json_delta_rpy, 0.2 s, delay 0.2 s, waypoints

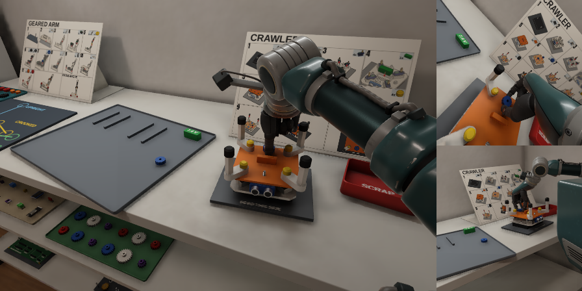R 592 17 79, 0 -1 -100, 86 52 -1, 10, tips 16 29 124, 15 64 125, 7 43 67, -10 41 59, -21 40 54. Camera 171 -230 377, 62 59 -53, 68 -73 -1

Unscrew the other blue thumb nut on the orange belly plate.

{"arm": {"position": {"x": -0.2, "y": -0.6, "z": -0.3}, "rotation": {"roll": 0.7, "pitch": -0.2, "yaw": 44.8}, "grip": 0.00, "thumb": {"thumb_x": -0.4, "thumb_y": 15.4, "thumb_z": -5.2}, "index": {"index_x": 2.1, "index_y": -14.6, "index_z": -4.8}, "middle": {"middle_x": 0.0, "middle_y": 0.0, "middle_z": -3.0}, "ring": {"ring_x": 0.0, "ring_y": 1.0, "ring_z": -3.0}, "little": {"little_x": 0.1, "little_y": -0.2, "little_z": -1.1}}}
